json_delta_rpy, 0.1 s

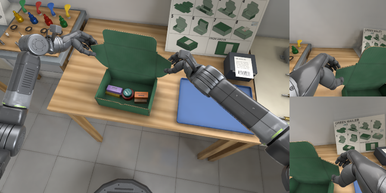R 641 -223 975, 27 64 -72, 92 -40 0, 37, tips 15 21 124, 22 73 126, 4 73 125, -12 73 122, -27 75 110. L 715 89 973, 1 -69 -72, -100 -1 0, 30, tips 15 -24 124, 21 -69 125, 4 -69 125, -12 -70 122, -27 -71 109. Base. Camera 213 -151 1528, 46 3 -89, 4 -100 -1

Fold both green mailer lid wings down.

{"right": {"grip": 0.39}}
